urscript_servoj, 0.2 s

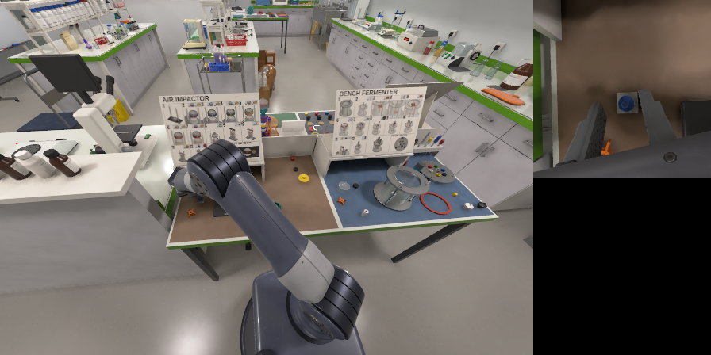R joints -45 59 65 -24 36 50, 544 417 76, 42 9 -90, 21 -98 0, 36. Torso joints 528. Base. Head -6 49. Camera 18 147 751, 65 -7 -75, -11 -99 0
servoj([-0.7934, 1.0347, 1.1408, -0.4111, 0.6335, 0.8722])
rq_move(171)
set_torso([0.528])
set_base([0.000, 0.000, 0.0000])
set_head([-0.1064, 0.8545])

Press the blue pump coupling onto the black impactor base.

servoj([-0.7941, 1.0703, 1.1406, -0.4318, 0.6018, 0.8991])
